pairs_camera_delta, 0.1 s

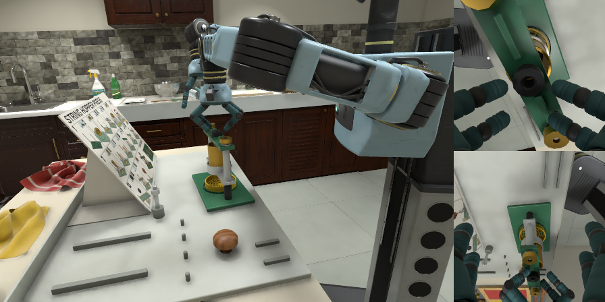R -72 -158 850, 9 99 9, 98 -11 18, 112, tips 18 -66 131, 19 66 131, -19 66 131, -19 -66 131. L -25 -52 729, 4 94 34, -99 0 14, 37, tips 19 27 111, 19 -27 111, -19 -27 111, -19 27 111. Base. Camera 377, -4 -94 -34

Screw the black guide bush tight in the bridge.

R: position x=+0 y=+0 z=+0 rotation rx=+0.1 ry=+0.0 rz=+0.1 thumb thumb_x=+0 thumb_y=+0 thumb_z=+0 index index_x=+0 index_y=+0 index_z=+0 middle middle_x=+0 middle_y=+0 middle_z=+0 ring ring_x=+0 ring_y=+0 ring_z=+0 | L: position x=-7 y=+1 z=-1 rotation rx=-1.0 ry=-23.5 rz=-8.3 thumb thumb_x=+0 thumb_y=+0 thumb_z=+0 index index_x=+0 index_y=-1 index_z=+0 middle middle_x=+0 middle_y=+0 middle_z=+0 ring ring_x=+0 ring_y=+0 ring_z=+0
